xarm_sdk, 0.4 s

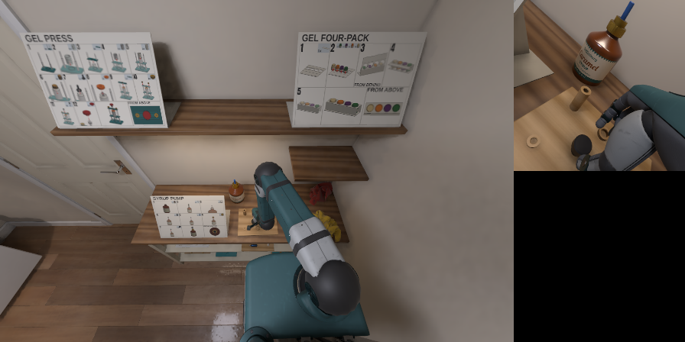R 460 178 880, -3 14 -99, 99 17 0, 29, tips 15 17 124, 15 77 125, 6 44 74. Base. Camera 16 171 1912, 63 -1 -78, -2 -100 0
arm.set_servo_cartesian([460.4, 177.6, 880.3, -180.0, -8.5, 99.9])
arm.set_gripper_position(254)
arm.move_thumb(14.9, 16.8, 124.1)
arm.move_index(14.9, 77.0, 125.1)
arm.move_middle(6.0, 44.0, 73.8)
base.move(0.0, 0.0, 0.0)

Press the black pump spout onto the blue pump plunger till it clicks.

arm.set_servo_cartesian([463.5, 176.6, 872.0, -180.0, -8.4, 99.8])
arm.move_thumb(15.1, 16.6, 124.1)
arm.move_index(14.9, 76.9, 125.0)
arm.move_middle(5.7, 44.1, 73.4)
